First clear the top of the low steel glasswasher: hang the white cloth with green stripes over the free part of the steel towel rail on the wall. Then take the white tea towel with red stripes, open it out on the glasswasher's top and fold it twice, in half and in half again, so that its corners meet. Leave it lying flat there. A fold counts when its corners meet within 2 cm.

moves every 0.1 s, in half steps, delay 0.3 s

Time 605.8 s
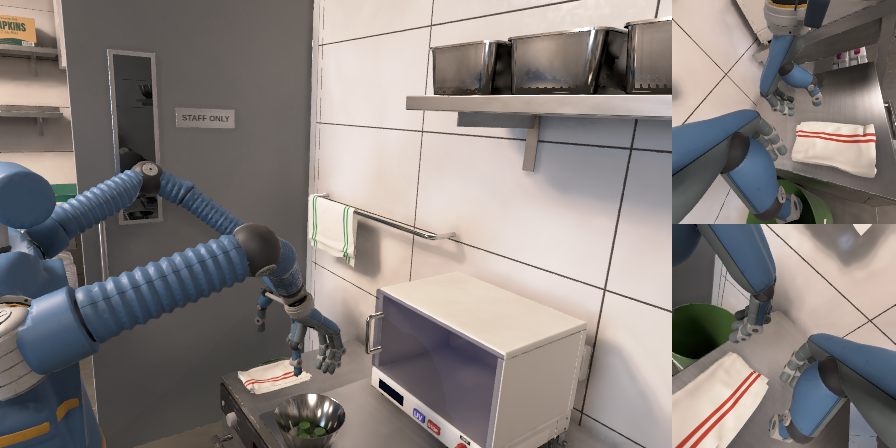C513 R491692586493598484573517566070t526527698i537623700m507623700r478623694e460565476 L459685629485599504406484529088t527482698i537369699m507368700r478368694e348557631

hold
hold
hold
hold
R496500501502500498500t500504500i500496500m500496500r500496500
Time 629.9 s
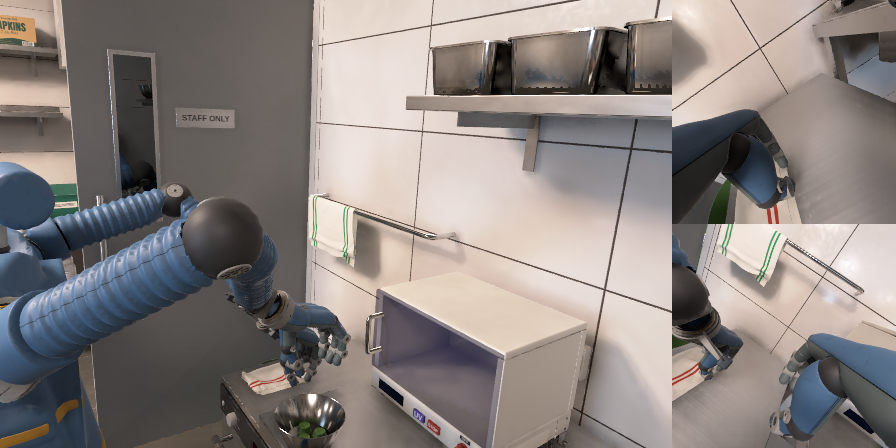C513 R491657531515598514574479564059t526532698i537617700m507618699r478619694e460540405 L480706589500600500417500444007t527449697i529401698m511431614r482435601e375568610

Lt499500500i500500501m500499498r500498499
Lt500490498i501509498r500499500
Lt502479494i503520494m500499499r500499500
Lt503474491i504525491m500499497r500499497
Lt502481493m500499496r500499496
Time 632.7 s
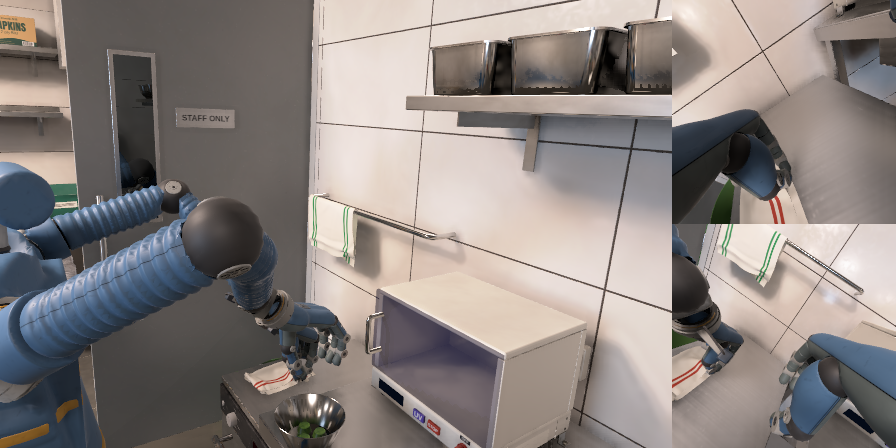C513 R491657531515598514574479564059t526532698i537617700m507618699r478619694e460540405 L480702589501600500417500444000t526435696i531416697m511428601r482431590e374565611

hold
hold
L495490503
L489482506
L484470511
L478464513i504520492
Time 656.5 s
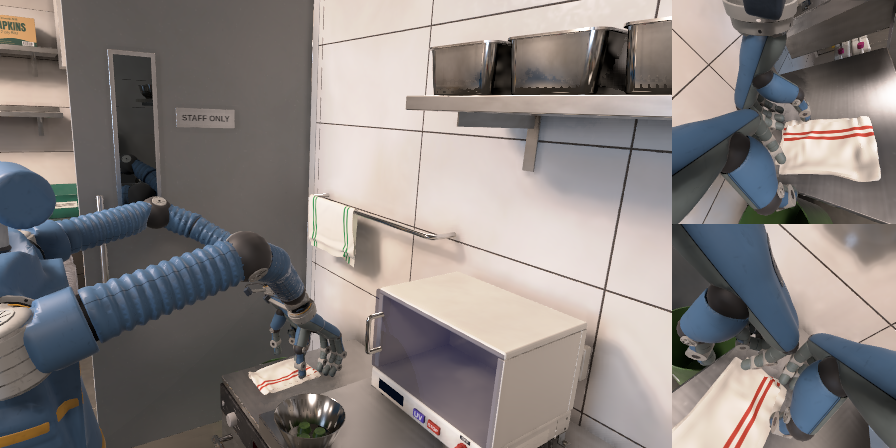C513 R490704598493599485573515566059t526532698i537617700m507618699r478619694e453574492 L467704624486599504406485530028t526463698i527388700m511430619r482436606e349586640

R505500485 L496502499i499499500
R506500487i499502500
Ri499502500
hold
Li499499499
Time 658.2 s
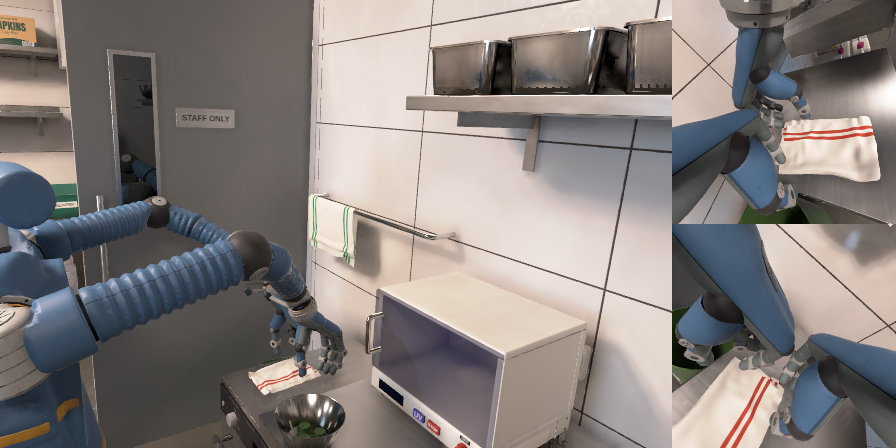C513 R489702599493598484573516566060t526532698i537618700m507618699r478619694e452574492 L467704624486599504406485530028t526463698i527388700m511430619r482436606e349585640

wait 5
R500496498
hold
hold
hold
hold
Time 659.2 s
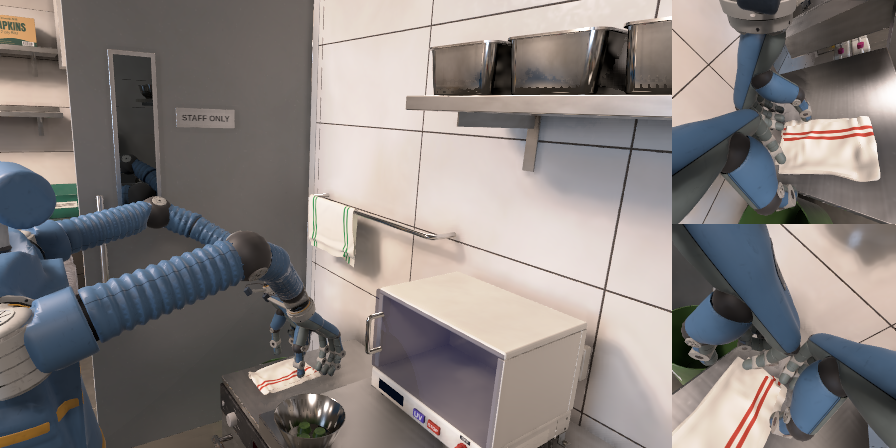C513 R489703599493598484573516566060t526532698i537618700m507618699r478619694e452574493 L467704624486599504406485530028t526463698i527387700m511430619r482436606e349585640

R497500496 L498502498
R498502498
R498504498
R500502498 Li499498501
R499502496
L497504496
hold
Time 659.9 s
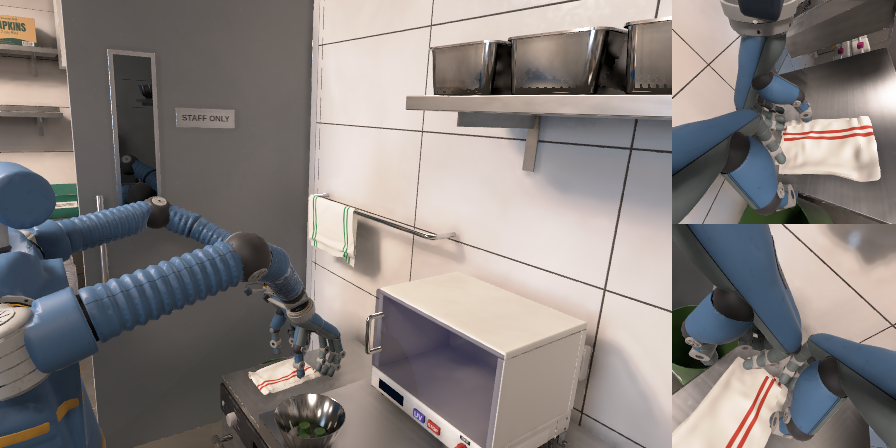C513 R489704599493598484574516566059t526532698i537617699m507618699r478619694e452575493 L467704624486599504406485530028t526463698i527388700m511430619r482436606e349586639

R497502496
Li499497500
Ri500502501 L498502498
R497502495
R499502494
R500504492i500503500 L497504496
R504502491
R504502489 Li499497500
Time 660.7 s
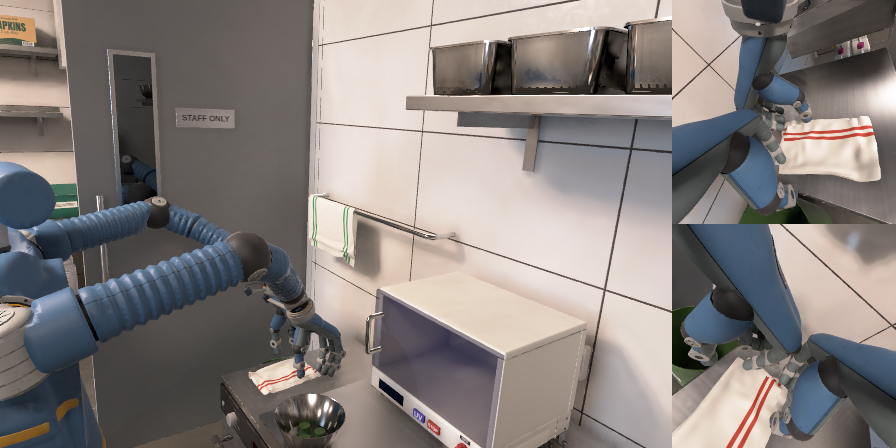C513 R489704599493599485574515566059t526532698i537617700m507618699r478619694e452575493 L467704624486599504406485530028t526463698i527388700m511430619r482436606e350586639

R506502489i499503501
R504502489 L496502499
R506502487i499503501
R506502487 Li499497500
R506502489i500503500
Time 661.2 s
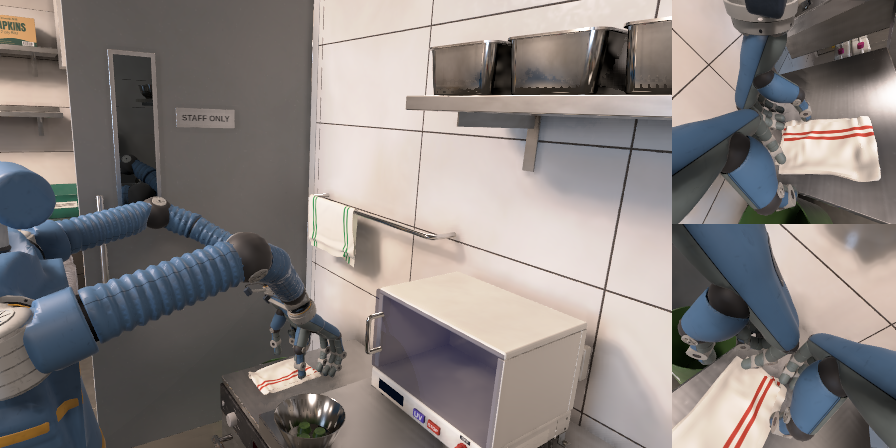C513 R490704598493599485573515566059t526532698i537617700m507618699r478619694e453575492 L467704624486599504406485530028t526463698i527387700m511430619r482436606e349586639

hold
hold
L497502496
hold
R501502494 Li499499501
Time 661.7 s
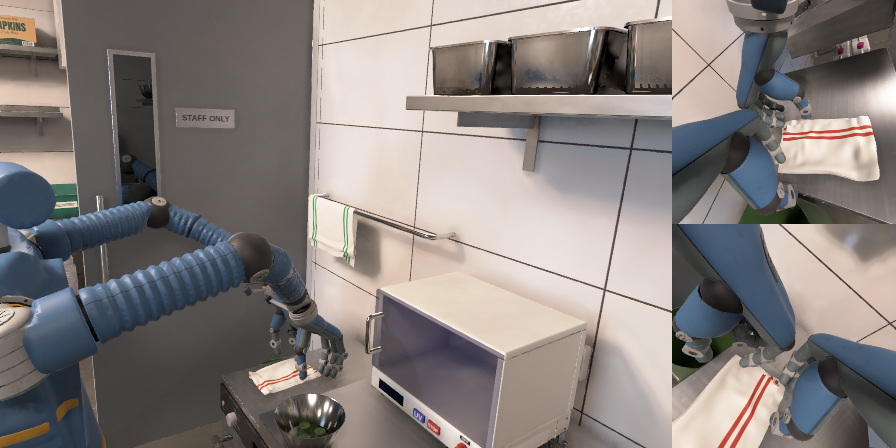C513 R491704597493599485573515566060t526532698i537618700m507618699r478619694e454574491 L467704624486599504406485530029t526463698i527386699m511430619r482436606e349586640

L498500498
L498494498i499500501
L496484501
R499500494 L496470503i500501500
R499496494 L494456511
R499488494 L492444522i500502499
R499484494t500508500i500492500m500492500r500492500 L488440533
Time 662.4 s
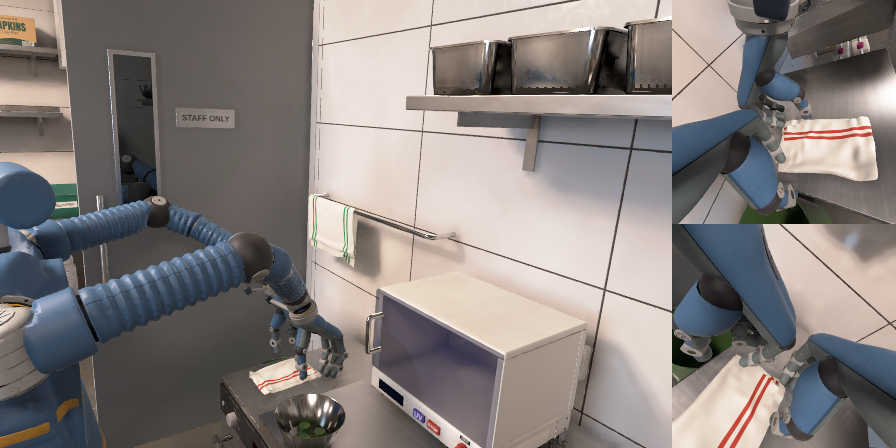C513 R491704597493599485573515566060t526532698i537618700m507618699r478619694e454574491 L467702624485599504406485530030t526463698i527385701m511430619r482436606e349584640

R500478498500498498500t500512500i500488500m500489500r500488500 L489442537
R500480498502496498500t500511500i500487500m500488500r500488500 L490452531
R502484498504494497500t500510500i500488500m500488500r500488500 L491466524
R504490497505492495500t500510500i500487500m500488500r500488500 L491474518e502516502
R504492497505490495500t500510500i500494500m500495500r500495500 L491478516
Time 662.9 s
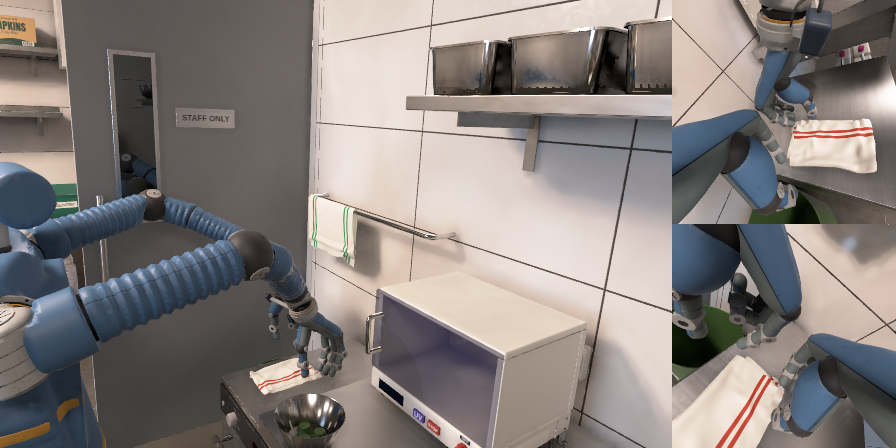C513 R491701597494599484573515567039t526543698i537608700m507607699r478608694e453572490 L465690631486599505406485530029t526463698i527387700m511430619r482436606e344579642

R504492497505490495500t500503500i500495500m500495500r500496500 L491480514
R504490497505490495500i500499500m500500501r500498500 L491480516
R503492495505490495500t501504499i500495499m500498500 L491480516
R504492497507490495500t500503500i500499500 L491482514
R504494497505490495500t500505499i500496499m500497499 L492486512
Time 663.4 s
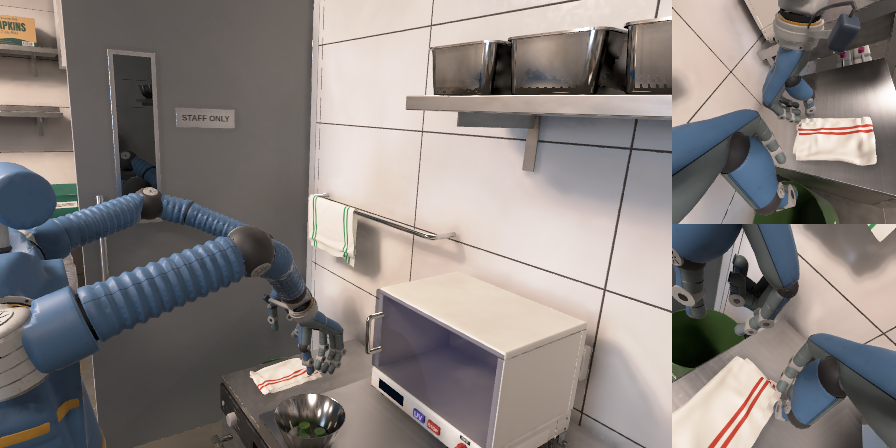C513 R493700597499599488568510572018t526552698i537596700m507596700r478597694e454570488 L463686635485599504406485530029t526463698i527387700m511430619r482436606e341578643

R502496500505490497500t500500501i500501500m500499500 L495490505
R502500500505492497500t500499500
R502504500506494499500 L500494498
R502504500505494497500
R502502500504494497500
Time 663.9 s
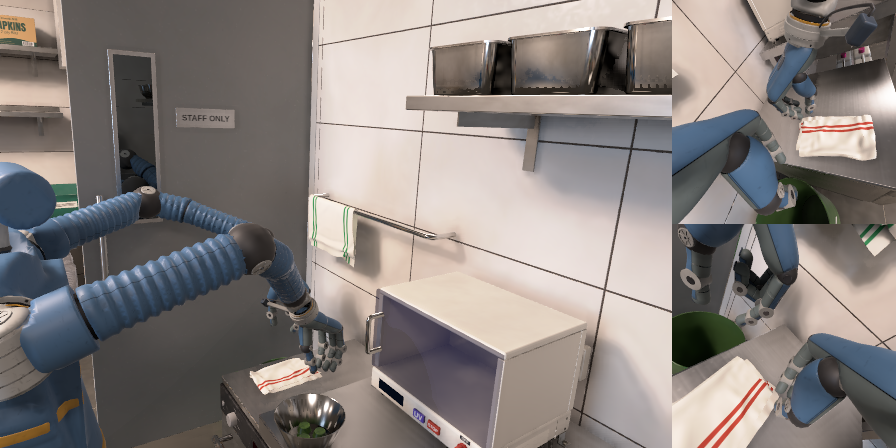C513 R494699598503600492562504578013t527556698i537594699m507595700r478596694e455568486 L462684638485599504406484530029t526463698i527387700m511430619r482436606e340578644

R500502502504492497500
R502502502504492497500
R502504502505492497500
R502504500506494499500
R500504500506494499500
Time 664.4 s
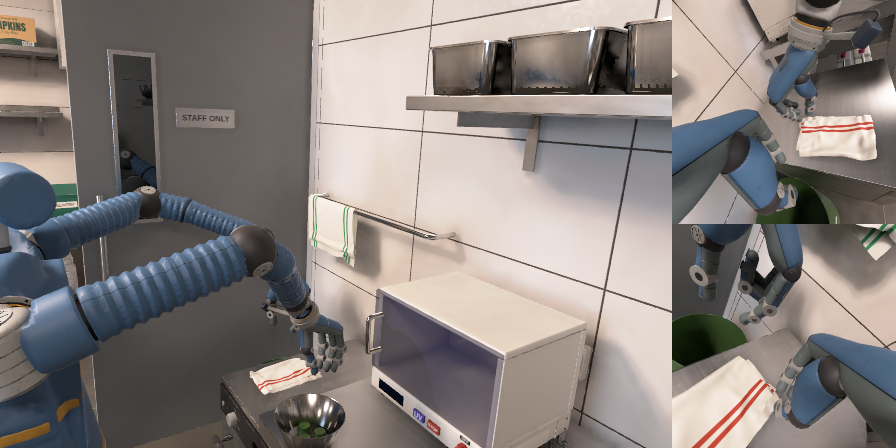C513 R495701599506600495558501582014t526555698i537595700m507595700r478596694e456569485 L462683638485599504406484530029t526463698i527387700m511430619r482436606e340578644

R500502500505494497500
R500502500505494497500
R500502498
R500502498502496500500
R499500496502498500500
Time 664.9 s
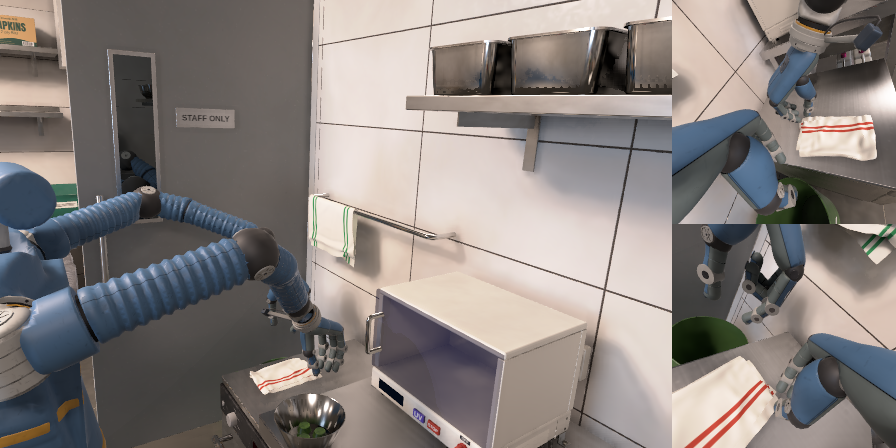C513 R496702600508600499553496584014t526555698i537595700m507595700r478596694e457570484 L462683638485599504406484530029t526463698i527387700m511430619r482436606e340578644

hold
hold
hold
hold
R497500496
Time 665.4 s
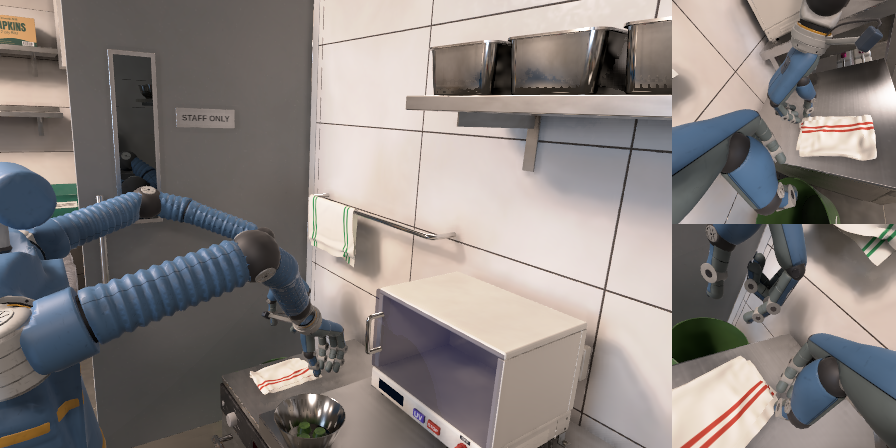C513 R496703601508600501552495585014t526555698i537595700m507595700r478596694e458571483 L462683638485599504406484530029t526463698i527387700m511430619r482436606e340578644

R495506495
R495510495
R495512495
R497510496
R497506496
R497504496
R497504495
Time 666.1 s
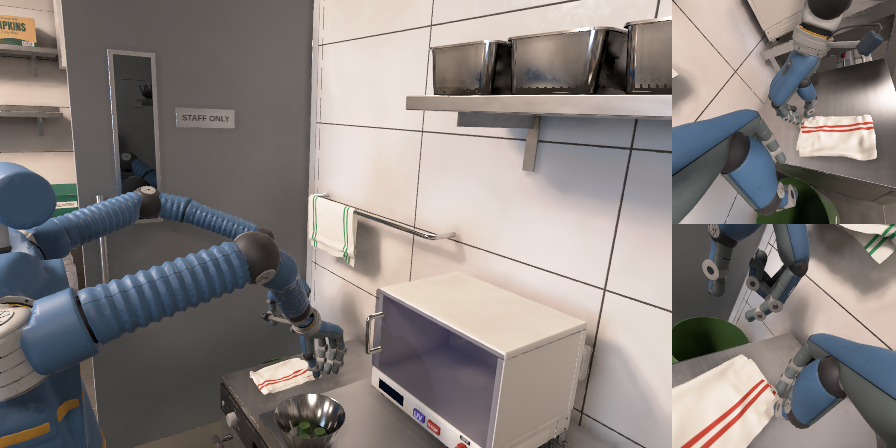C513 R496705601508600501552495585014t526555698i537595700m507595700r478596694e458573484 L462683638485599504406484530029t526463698i527387700m511430619r482436606e340578644

hold
Rt500500501
hold
Rt500499501
R497504496500504500500
R495504497500510500500
R493502497500516500500
R493502497502518498500
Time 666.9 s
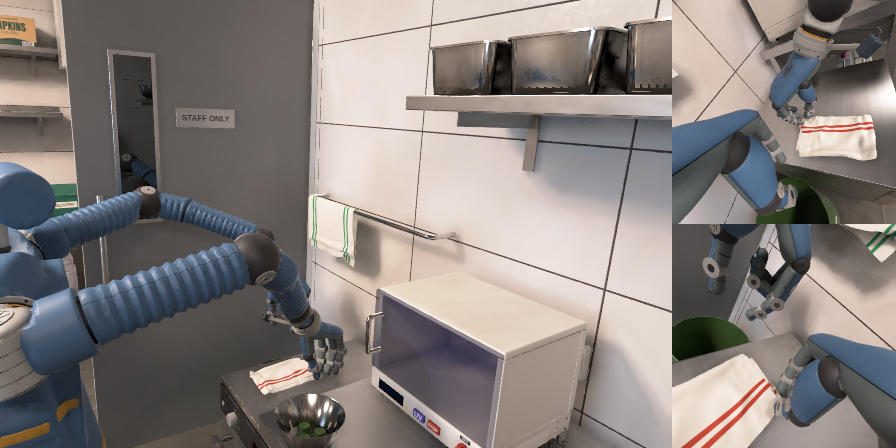C513 R496705601508600500552495585013t526556698i537595700m507595700r478596694e458573484 L462683638485599504406484530029t526463698i527387700m511430619r482436606e340578644

R491502498502520498500t502498500
R491502498500520498500 L497496496
R493502497500520500500
R493502497500518500500
R493502497500518500500
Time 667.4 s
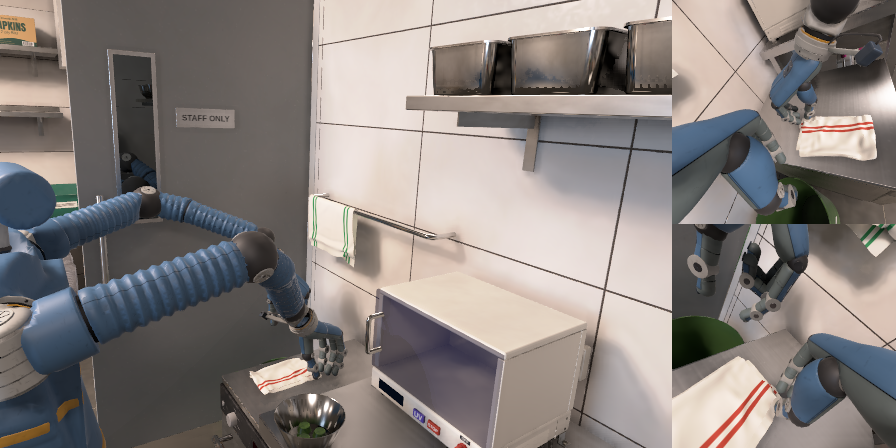C513 R495705601508600500563495578013t526556698i537595700m507595700r478596694e456572487 L462683638485599504406484530029t526463698i527387700m511430619r482436606e340578644

R491502498500518500500t502498501
R491502498500520500500
R493504497500520500500
R494504499500516498500
Rt502497501
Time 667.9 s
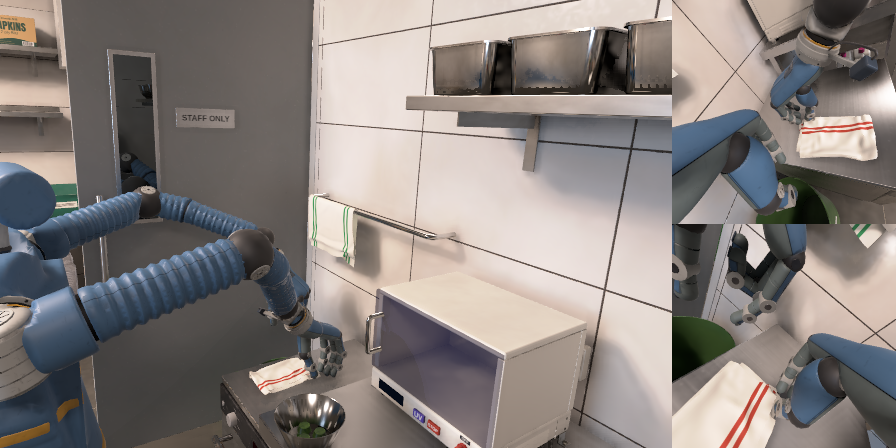C513 R494705601508600498574495568013t526555698i537595700m507595700r478596694e453572491 L462683638485599504406484530029t526463698i527387700m511430619r482436606e340578644

hold
hold
hold
R497496496t502498500
R495494497t502493500i500504500m500504500r500504500
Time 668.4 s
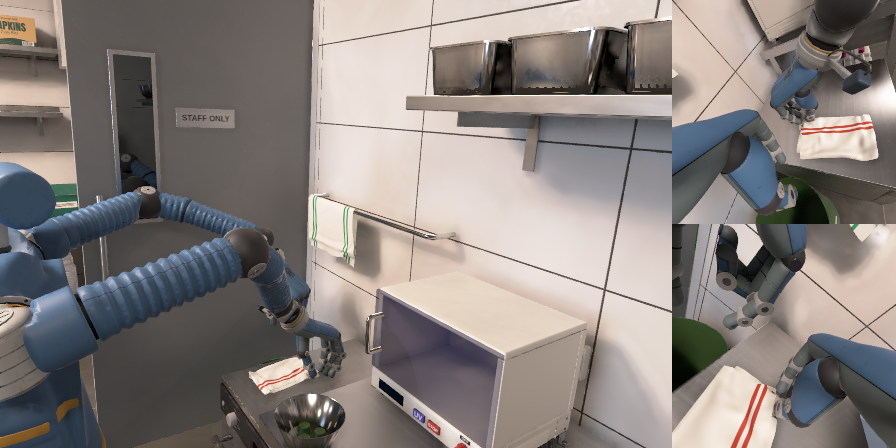C513 R494705601508600497579495561014t526555698i537595700m507595700r478596694e451573493 L462683638485599504406484530029t526463698i527387700m511430619r482436606e340578644

R495488497500498500500
R495482497500494500500t500494500
R497480496500486502500
R499486496499476504500t499502500
R501496494497470505500t499503500
R499500496497468505500t499503500
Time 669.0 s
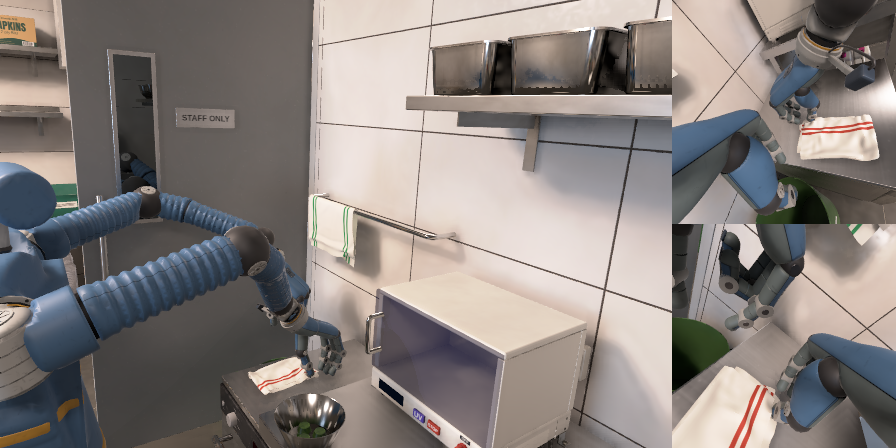C513 R493703601508600497577495564025t528547698i537599700m507598700r478600694e452571492 L462683638485599504406484530029t526463698i527387700m511430619r482436606e340578644

R497500496497468505500
R499498496499468504500
R499496496499472504500
R499496496501480504500
R497496496500490502500
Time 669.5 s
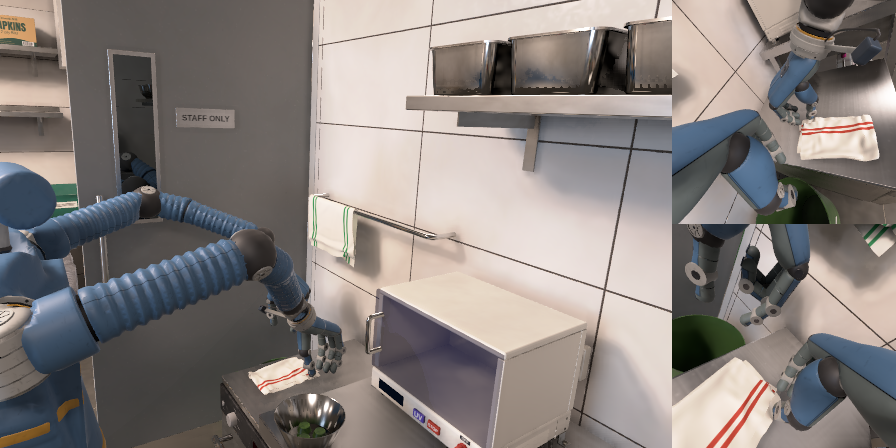C513 R493703601505600495558501581022t527550698i537599700m507598700r478600694e456572486 L462684638485599504406484530029t526463698i527387700m511430619r482436606e340578644

hold
hold
hold
hold
R500502498
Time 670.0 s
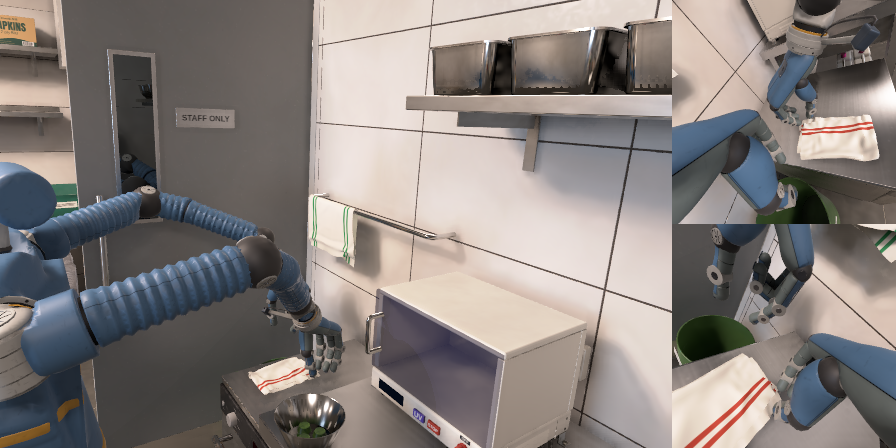C513 R493703601504600495551502586022t527550698i537599700m507598700r478600694e459574483 L462683638485599504406484530029t526463698i527387700m511430619r482436606e340578644

R500506500
R498510502
R498510502
R498508500
R500506498
hold
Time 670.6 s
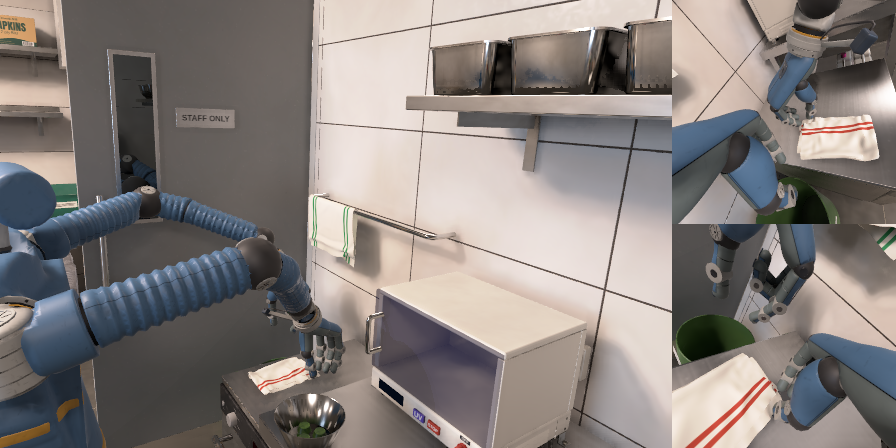C513 R494705602504600495551502586022t527550698i537599700m507598700r478600694e459576484 L462684638485599504406484530029t526463698i527387700m511430619r482436606e340578644

R499504494
Rt499501500i500502501
hold
R497504495
hold
Ri500503501
hold
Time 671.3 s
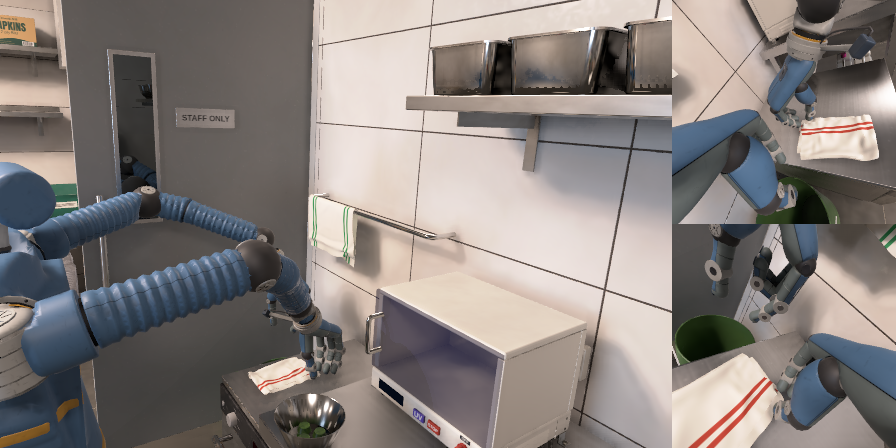C513 R494705602504600496551501586021t526551698i537597699m507598700r478600694e459577485 L462683638485599504406484530029t526463698i527387700m511430619r482436606e340578644

R497502495500504500500i501504501
R495502497500510500500t500501500i500502501r500497500
R495504497500514500500t500502500i500501501m500499500r500498500
R493504497498516500500
R495502497498516500500t501501500
R495502497498516498500t501501500i500501500r500498500
R495504497500516498500t501505498i500497499m500498499r500494500
